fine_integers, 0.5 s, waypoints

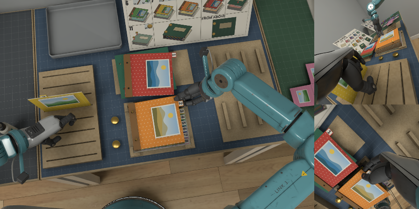R 489 -249 65, -1 87 -50, 1 -50 -87, 9, tips 17 47 122, 21 71 125, 4 72 126. L 431 92 82, 12 -32 -94, -57 75 -33, 27, tips 16 -18 107, 16 -77 107, 6 -43 74. Base. Camera 199 -143 979, 29 -4 -95, -14 -99 0
48948,-24896,6475,-20956,-179,23,931,1658,4698,12171,2132,7082,12527,418,7176,12559,43150,9249,8163,-9503,29275,-5451,2749,1602,-1750,10679,1625,-7666,10749,626,-4332,7411,0,0,0

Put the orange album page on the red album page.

47970,-23256,6909,-21043,-188,47,909,1633,4721,12153,2137,7089,12525,421,7160,12558,43153,9252,8159,-9504,29276,-5451,2724,1564,-1686,10673,1626,-7661,10755,627,-4334,7422,1,1,0
